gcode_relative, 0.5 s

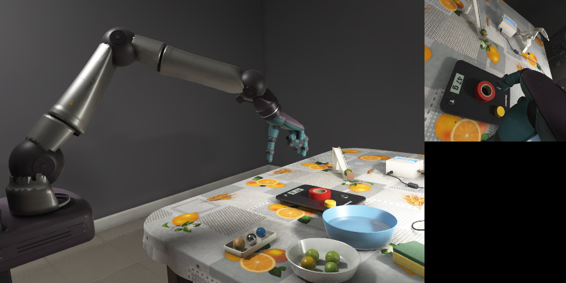R 651 -255 912, 1 0 -100, 97 -25 1, 96, tips 15 -10 123, 24 103 125, 7 105 125, -10 40 66, -21 39 60. Camera -173 -883 1151, 65 74 -18, 74 -67 -6

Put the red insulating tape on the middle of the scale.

G91 G1 X-19.4 Y10.1 Z0.7 A-0.1 B0.3 C0.4 S96.0
M100 (index) -0.1 1.1 0.0
M100 (middle) -1.0 1.4 0.0
